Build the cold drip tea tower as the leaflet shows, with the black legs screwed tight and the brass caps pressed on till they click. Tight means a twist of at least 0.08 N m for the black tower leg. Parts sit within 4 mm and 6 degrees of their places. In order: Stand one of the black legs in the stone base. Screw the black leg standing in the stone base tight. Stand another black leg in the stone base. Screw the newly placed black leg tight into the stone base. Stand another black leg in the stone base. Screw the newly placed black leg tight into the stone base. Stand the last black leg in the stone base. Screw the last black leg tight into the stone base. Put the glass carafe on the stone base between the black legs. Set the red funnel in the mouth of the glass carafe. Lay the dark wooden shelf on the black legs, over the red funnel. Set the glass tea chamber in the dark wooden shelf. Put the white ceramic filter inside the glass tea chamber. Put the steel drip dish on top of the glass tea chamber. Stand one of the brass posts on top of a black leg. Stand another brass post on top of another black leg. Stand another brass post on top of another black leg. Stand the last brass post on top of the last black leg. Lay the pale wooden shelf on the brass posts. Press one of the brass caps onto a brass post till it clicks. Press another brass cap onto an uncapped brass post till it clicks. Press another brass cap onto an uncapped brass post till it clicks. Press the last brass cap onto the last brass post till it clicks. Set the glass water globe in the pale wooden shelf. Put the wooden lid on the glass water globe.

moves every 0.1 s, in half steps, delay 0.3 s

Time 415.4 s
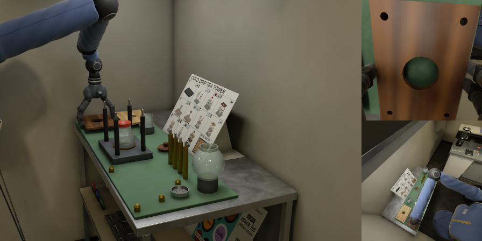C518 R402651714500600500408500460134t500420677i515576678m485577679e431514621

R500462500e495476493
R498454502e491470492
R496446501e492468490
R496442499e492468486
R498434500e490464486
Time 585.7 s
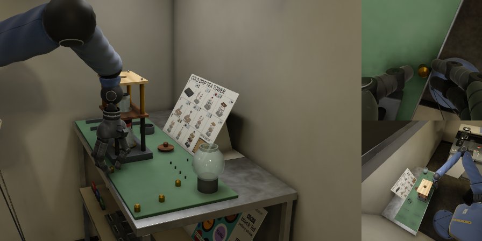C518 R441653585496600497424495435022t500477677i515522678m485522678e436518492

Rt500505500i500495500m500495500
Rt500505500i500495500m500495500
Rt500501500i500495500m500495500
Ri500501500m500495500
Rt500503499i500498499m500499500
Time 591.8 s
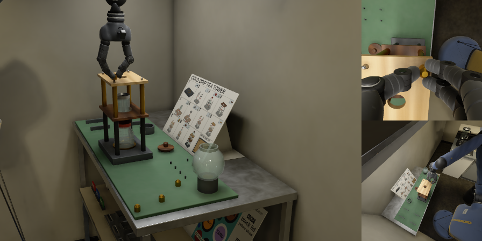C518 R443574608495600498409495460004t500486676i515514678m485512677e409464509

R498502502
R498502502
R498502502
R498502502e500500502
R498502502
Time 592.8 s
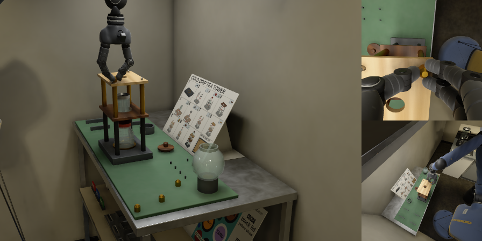C518 R443576608495600498409495460004t500486676i515514678m485512677e410465509

Rt500511495i500489496
Rt500513494i500488495m500491496
Rt500515493i500486494m500490496
hold
Rt500515493
R498502502
R498504502
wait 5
R498498502
R496500501
hold
Rt500513494i500487495m500491496
R498498500t500515494i500486495m500490496
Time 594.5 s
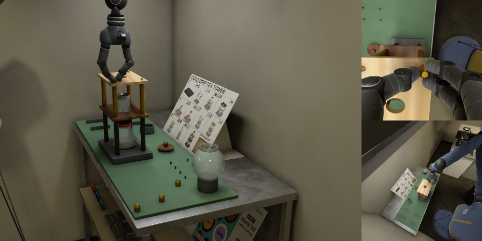C518 R443576608495600498409494460003t500487676i515514677m485512677e410465509

Rt500515493
R498498502t500513494i500488495m500492496
Rt500511495i500489496m500493497
Rt500510496i500490496m500494498
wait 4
R496496501
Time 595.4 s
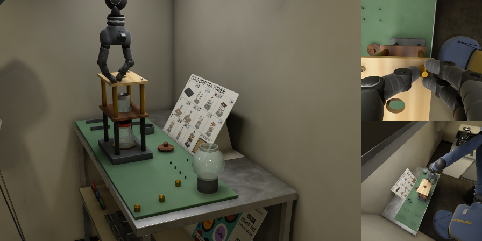C518 R443576608495600498409494460004t500486676i515514678m485512677e410465509

R496494501
R498494502
R498494502t500512495i500489496m500493497
Rm500492497
Rt500514494i500487495m500491496
Rt500516493i500486494m500489496
hold
Ri500485494
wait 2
R498498502
R498500502t500512495i500489496m500492497
Rt500504499i500496499m500497499
Rt500499500i500501500m500501500
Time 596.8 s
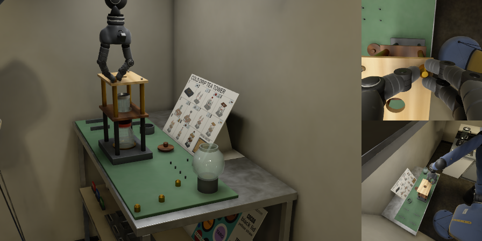C518 R443576608495600498409495460004t500486676i515514678m485511677e410465509

Rt500498500i500502500m500502500
Rt500497500i500503500m500503500
Rt500496500i500504500m500504500
Rt500488499i500511499m500513500
Rt500490500i500511500m500514500
Rt500493500i500506500m500509500
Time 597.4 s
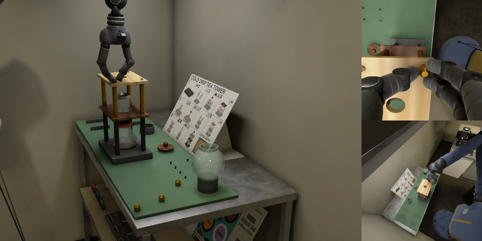C518 R443576608495600498409495460010t500483677i515517678m485514678e410465509

Rm500503500
hold
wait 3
R498490502
R498482502
R496472499
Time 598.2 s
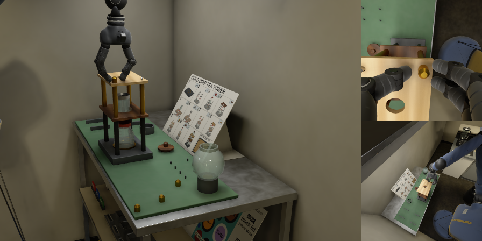C518 R443576608495600498409495460031t500473677i515526678m485526678e410465509

R498464491
R502458478
R507460463e472488475
R511474441e473496460
R516488426e477508447
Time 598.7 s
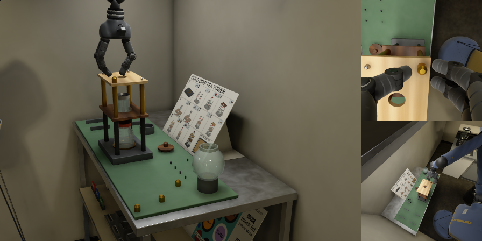C518 R444569605495600498409495460031t500473677i515526678m485526678e406463506

R518504416e483520440
R518518414e487526439
R518532416e492532442
R518542422e496536444
R519550428e501540451
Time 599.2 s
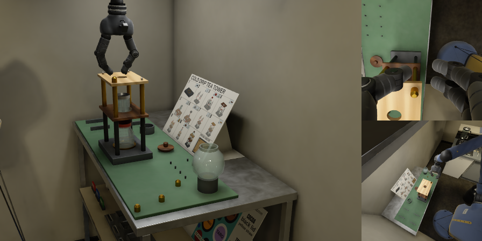C518 R449567585495600499409495460031t500473677i515526678m485526678e399465491

R521558433e504542454
R520562437
R520562437
R518564436
R518564436e503544460
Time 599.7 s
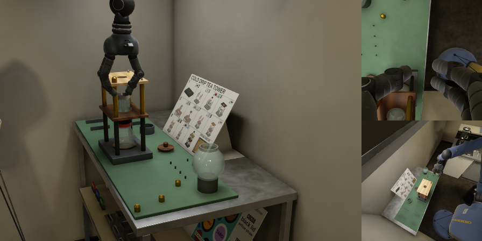C518 R455582565495600498409494460031t500473677i515526678m485526678e399476477

R518562436
R520560437
R520562435
R520564435e500546465
R520564435e498542467
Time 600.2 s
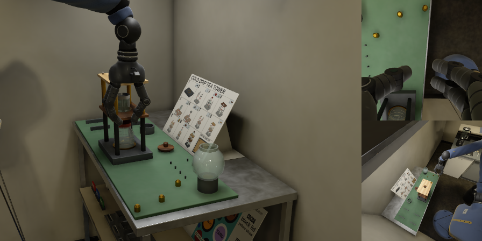C518 R461600547494600498409494460031t500473677i515526678m485526678e400488466

R520562437e501564460
R518562438e502580454
R518562438
R516564446
R514566458e506558477
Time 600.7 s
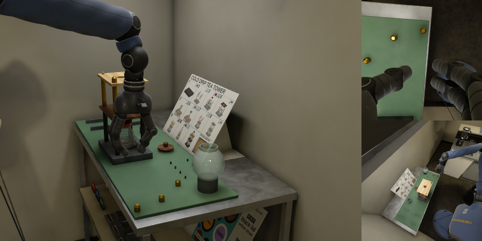C518 R467619529494600498409494460031t500473677i515526678m485526678e399503455

R509562471e508564477
R506558479e509554483
R500552488e508550487
R499544496e508550489
R498536500e507538493
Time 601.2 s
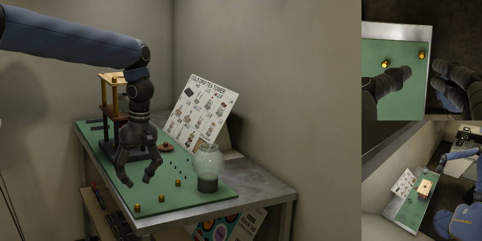C518 R471637518494600498409494460031t500473677i515526678m485526678e401518449

R498526502
R498514502
hold
hold
hold
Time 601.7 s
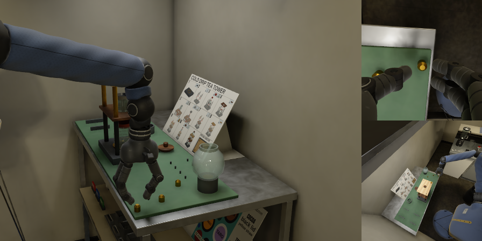C518 R471646517495600498409494460031t500473677i515526678m485526678e402525448

R496498501
R498504502
R498508502
R498508502
R498508502
R498508502
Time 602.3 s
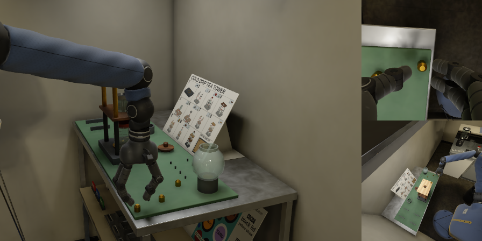C518 R471647517495600498409495460031t500473677i515526678m485526678e403526447

R498508502e503516496
R498508502e503520496
R498508502e503520496
R498508502e501520496
R498506502e501518496
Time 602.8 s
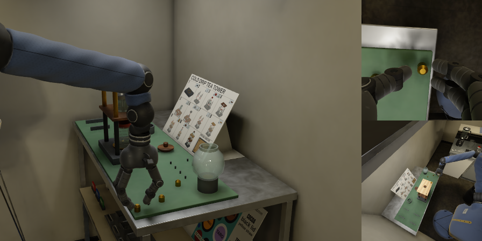C518 R471650517495600498409494460031t500473677i515526678m485526678e403528447

hold
hold
hold
Rt500505500i500496500m500496500
hold
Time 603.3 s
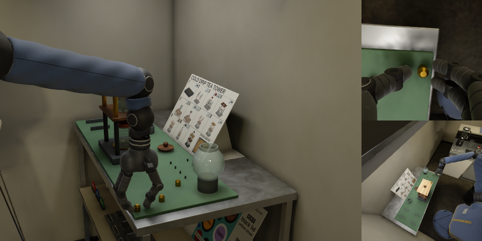C518 R471653517495600498409495460031t500473677i515526678m485526678e403531447

Rt500505500i500495500m500496500
Rt500505500i500495500m500496500
Rt500505500i500496500m500496500
Rt500505500i500495500m500496500
Rt500505500i500495500m500496500
Rt500505500i500495500m500496500
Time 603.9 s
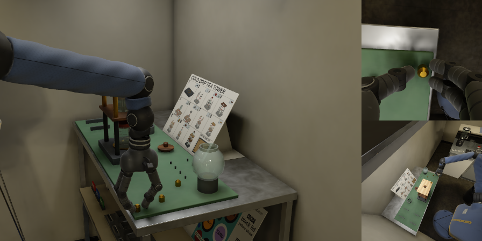C518 R471653517495600498409495460019t500479677i515520678m485521678e403531447

Rt500505500i500495500m500496500
Rt500499500i500501500m500496500
Rt500502499i500499499m500501500
Rt500507497i500495498m500497499
Rt500513495i500490497m500493497
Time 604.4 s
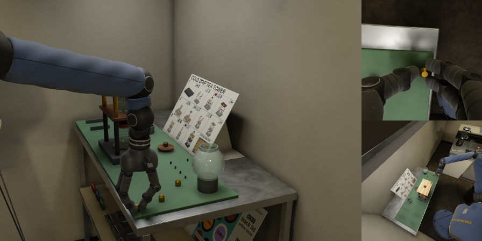C518 R471653517495600498409495460008t500485677i515515679m485516678e403531447

Rt500513495i500489497m500491497
hold
Ri500491496
Ri500491496m500491496
R498496502t500512495m500490496
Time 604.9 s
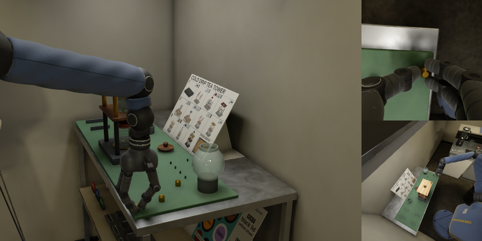C518 R471653517495600498409495460005t500487676i515513678m485515678e403531447

R498490502
R498480502
R498468502t500513494i500491497
R497456504t500508496i500495498m500492497
R495442507t500504498i500498500m500494498
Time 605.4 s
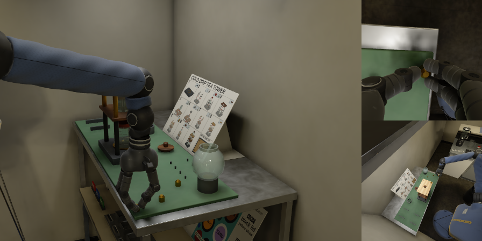C518 R471651517495600498409495460000t500490675i515509676m485513677e403530446

R491432515t500499501i500501501m500497499e494478501
R488424522t500498501i500502501m500498499e495470505
R484416532t500499501m500497499e498466510
R478414543i500501501e502466513
R474416552e505462517
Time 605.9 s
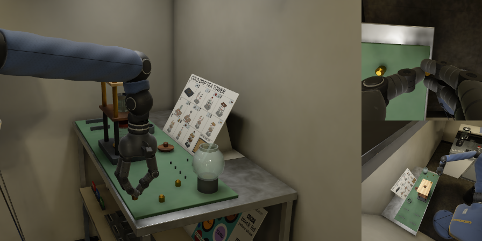C518 R470638519495600498409495460000t500493674i515507676m485514678e400525446

R471420556e506452523
R469422557t500501500e503444527
R471420558e501440529
R471420558m500496499e498432534
R473420556e491420537
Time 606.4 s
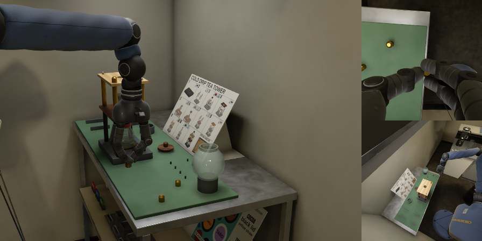C518 R464616531496600498409495460000t500492675i515507676m485514678e401512451

R471422556e486418540
R471422558t500501500i500500501e482418541
R471420558e485432538
R471420558e490448535
R471422558t500502500m500495499e494456533
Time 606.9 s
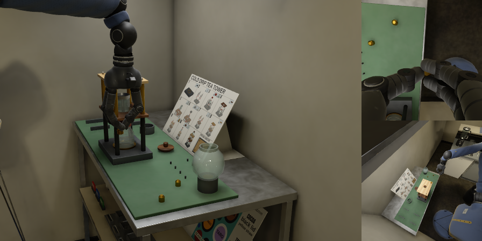C518 R456595546496600498409495460000t500493675i515507676m485514678e398490462

R471422558502502502500t500502499i500500499e494456533
R471422560t500503499e485446538
R472430564i500499500m500495498e476432551
R470438572i500499500e482440554
R471450580e500458553
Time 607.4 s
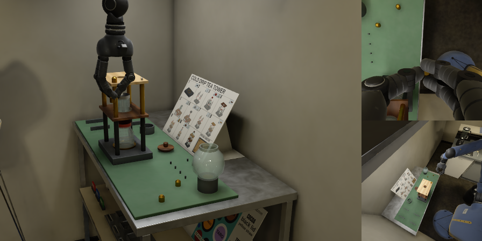C518 R449574561495600498408495461000t500493675i515507677m485513678e394475473

R474468587e515472554
R477484593e524480557
R476492597e530486560
R474494597e530488560
R474498595e531490561
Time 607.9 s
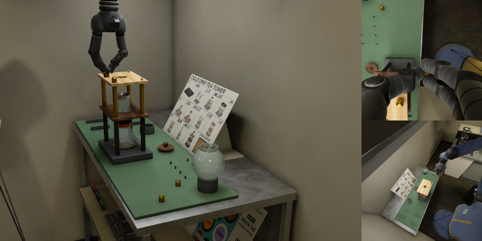C518 R442562582495600498408495461000t500493675i515507677m485513678e394461490

R476498595e530492560
R476498595e529494564
R474498597e528496568
R474498597e528496568
R476500595e524498569
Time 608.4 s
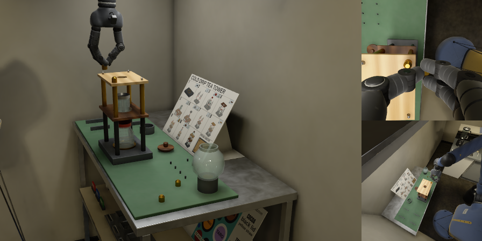C518 R436561608495600497408494461000t500493675i515507677m485513678e401457510

R478502587e523500565
R480504578
R482508566
R484520554
R488526541
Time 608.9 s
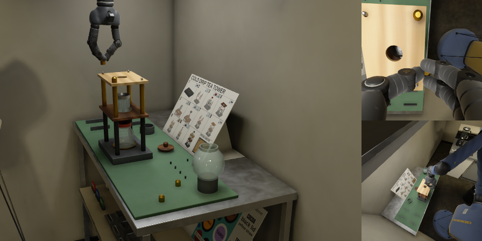C518 R430561633495600497408494461000t500493675i515507677m485513678e406454530

R491528527
R493524515
R495516507
R495508503
R498502502
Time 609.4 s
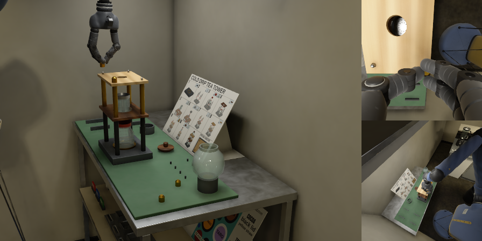C518 R427568644495600498408494461000t500493675i515507677m485513678e412458538

hold
R498498502
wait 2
R498500502e498498502
R500502502
R498502502
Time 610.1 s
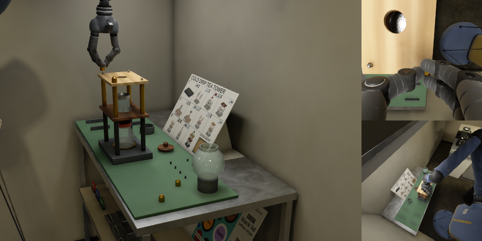C518 R427570644495600498408494460000t500493675i515507677m485513678e413459538

R498502502
R498504502
R498504502
R495502503
R495502503
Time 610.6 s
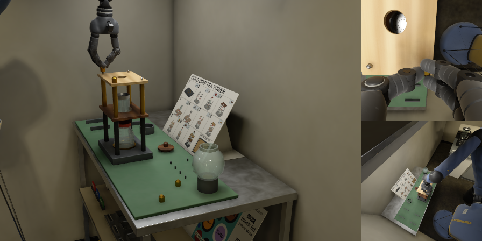C518 R427571644495600498408494461000t500493675i515507677m485513678e413459539

R498502502
R498502500
R496502501
R496502501
R498502502
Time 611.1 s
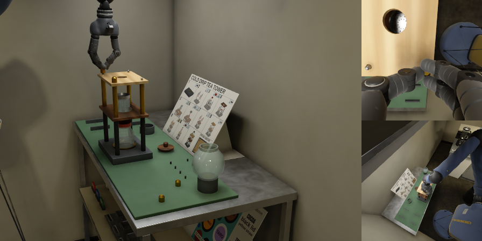C518 R427573644495600498408494461000t500493675i515507677m485513678e413459539

R498502502
R498502502
R498502502
hold
R496502501
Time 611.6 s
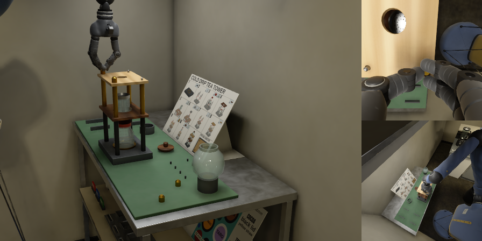C518 R427574644495600498408494461000t500493675i515507677m485513678e414460539

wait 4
R498502502
hold
R498504502
hold
hold
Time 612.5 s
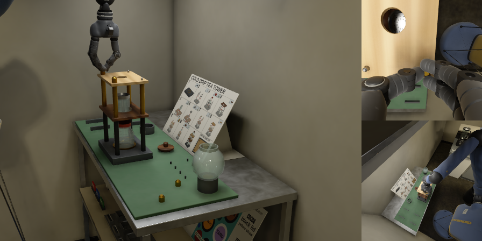C518 R427574644495600498408494461000t500493675i515507677m485513678e414460539

hold
R498498502
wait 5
R498498502
hold
hold
Rt500498500i500503501m500499499
Rt500488501i500512501m500506499
Rt500482501i500516501m500511500
Rt500483501i500517501m500511500
Ri500517502m500509500
Ri500507501m500504500
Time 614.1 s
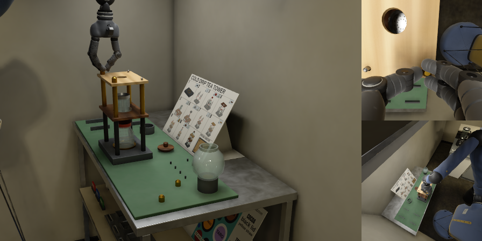C518 R428574644495600498408494461010t500483676i515513676m485519678e414460539

Ri500502500m500501500
hold
hold
Ri500499500
hold
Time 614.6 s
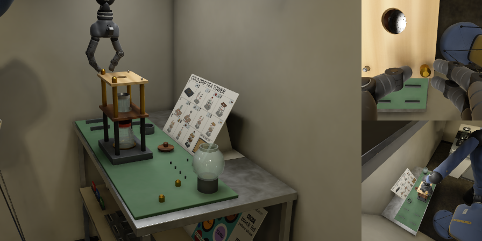C518 R427574644495600498408494461030t500473677i515526678m485526678e414460539

hold
R496494501
R496488501
R498476498
R501464492
R506456481
R510456467
R518466446e476488453
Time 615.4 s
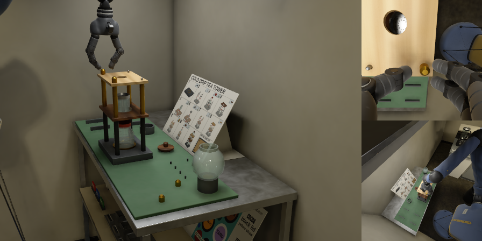C518 R428570643495600499408494460030t500473677i515526678m485526678e412458537

R526476427
R529488418
R532496416
R532500414e483508436
R532498414e479506437
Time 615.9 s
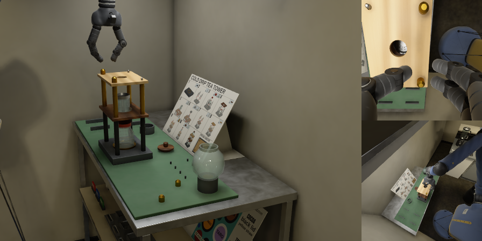C518 R434562627495600499408495461030t500473677i515526678m485526678e406457522

R530496412e481510438
R530496412e483512438
R530496412e481512439
R532498412e480514443
R534500413e481516448
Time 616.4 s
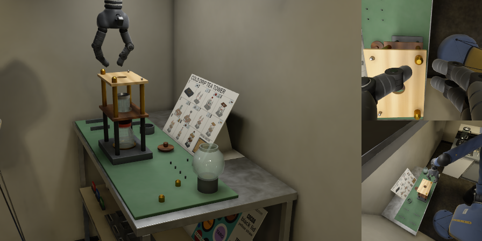C518 R443562603494600499408494460030t500473677i515526678m485526678e401459504

R534504415e485518450
R533516419e492522454
R537528423e498528457
R539544432e507534463
R538558440e516538468
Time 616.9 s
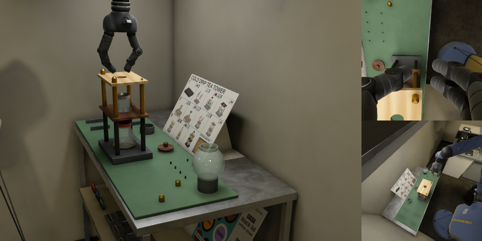C518 R453564579494600499408494460030t500473677i515526678m485526678e396464489

R538568448e522540471
R537572456498498498500
R536574458
R535574456
R535572456e520542479
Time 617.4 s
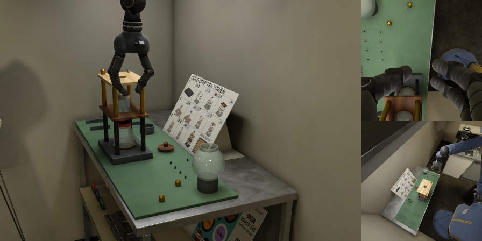C518 R464581562494600499409494460030t500473677i515526678m485526678e400474480

R535572456e519538483
R537570456
R535572456e527562473
R537572456e531576467
R537574456
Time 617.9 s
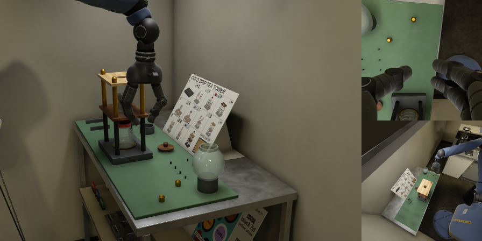C518 R475601550494600499409494460030t500473677i515526678m485526678e406485475

R537574456e525568476
R532574459e525574476
R527574466
R521572475e521564486
R511570484e519568483
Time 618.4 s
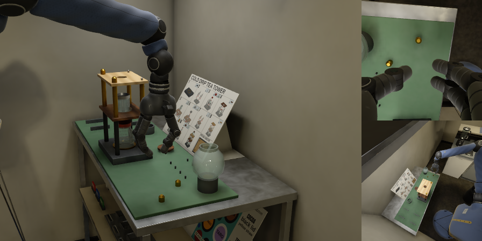C518 R485622537494600499409494460030t500473677i515526678m485526678e413503468

R506566489e517558487
R501556494e513540494
R500544498e511542494
R498534500e510544492
R498526502e508538491
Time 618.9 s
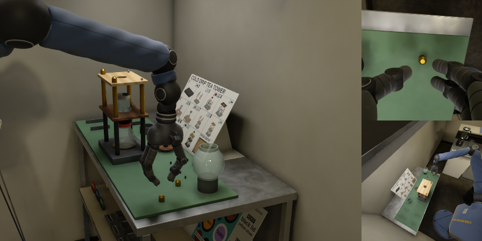C518 R489641533494600498409494460030t500473677i515526678m485526678e418517466

R498514502
hold
hold
hold
hold
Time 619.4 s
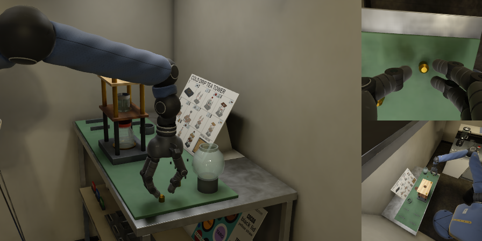C518 R489648532495600498409494460030t500473677i515526678m485526678e419524464

hold
R500496502
hold
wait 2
R498498502
R496502499
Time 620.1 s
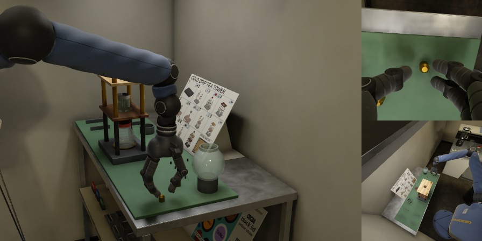C518 R489648532495600498409495460030t500473677i515526678m485526678e419524464

R496506499
R496508501
R496508501
R496508501498500498500
R496508499
R496510499
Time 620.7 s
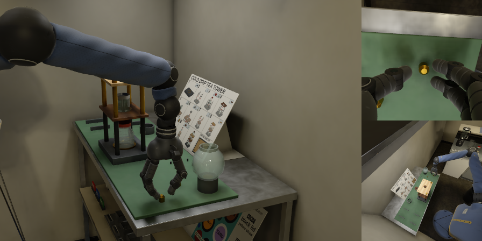C518 R489650532495600498409495460030t500473677i515526678m485526678e419525464

R496508501
R496504501
hold
hold
hold
